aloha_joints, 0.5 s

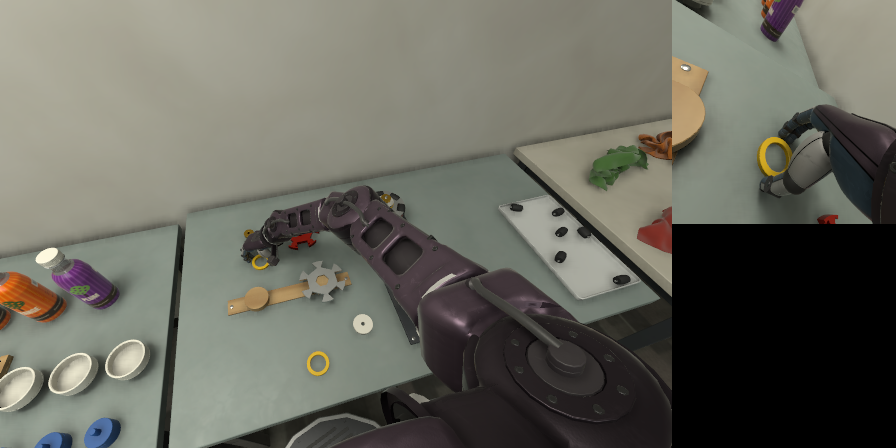R joints 67 16 -121 42 -39 17 129, 599 -80 12, 0 0 -100, 72 70 0, 52, tips 12 6 104, 20 71 105, 5 69 105, -8 34 56, -18 33 50. Torso joints 754. Base. Head -31 50. Camera 116 -41 690, 55 -33 -77, -51 -86 0
[1.174, 0.279, -2.103, 0.725, -0.677, 0.297, 2.251, 0.65, 0.012, 0.006, 0.104, 0.020, 0.071, 0.105, 0.005, 0.069, 0.105, -0.008, 0.034, 0.056, -0.018, 0.033, 0.050, 0.754, 0.000, 0.000, 0.000, -0.537, 0.874]

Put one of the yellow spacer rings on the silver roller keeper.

[1.163, 0.276, -2.096, 0.713, -0.676, 0.303, 2.240, 0.56, 0.013, 0.007, 0.104, 0.020, 0.063, 0.105, 0.005, 0.067, 0.105, -0.008, 0.034, 0.056, -0.018, 0.033, 0.050, 0.753, 0.000, 0.000, 0.000, -0.536, 0.874]
